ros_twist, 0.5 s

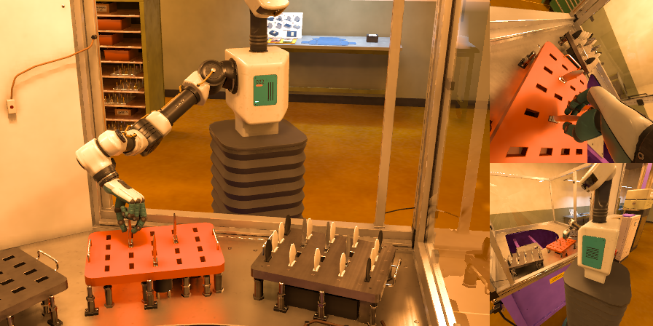R 500 -534 149, 27 -11 -96, 38 92 0, 13, tips 15 32 124, 24 60 126, 6 61 126, -10 40 66, -21 39 59. Base. Camera 1983 -637 879, -90 26 -35, 28 96 0

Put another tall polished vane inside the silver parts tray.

twist: {linear: {x: 0.001, y: -0.001, z: -0.027}, angular: {x: 0.00, y: 0.00, z: 0.00}}
gripper: {position: 0.000}
thumb: {thumb_x: 0.000, thumb_y: 0.009, thumb_z: 0.000}
index: {index_x: 0.000, index_y: -0.012, index_z: 0.001}
middle: {middle_x: 0.000, middle_y: -0.013, middle_z: 0.000}
ring: {ring_x: 0.000, ring_y: 0.000, ring_z: 0.000}
little: {little_x: 0.000, little_y: 0.000, little_z: 0.000}
cmd_vel: {linear: {x: 0.000, y: 0.000}, angular: {z: 0.000}}
